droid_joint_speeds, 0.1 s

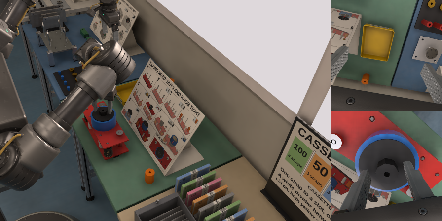R joints 119 -12 -110 97 -60 25 151, 426 72 161, 0 0 -100, -77 64 0, 50. L joints 136 23 -128 80 -84 44 134, 560 295 346, 0 0 -100, 0 100 0, 110. Torso joints 697. Camera 105 -903 1064, 40 63 -66, 87 -49 6

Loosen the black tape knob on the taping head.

[0.01, -0.08, -0.02, -0.04, -0.05, 0.03, 0.01, 0.91, 0.01, 0.02, 0.01, 0.03, 0.00, -0.01, 0.01, 0.00, 0.000]
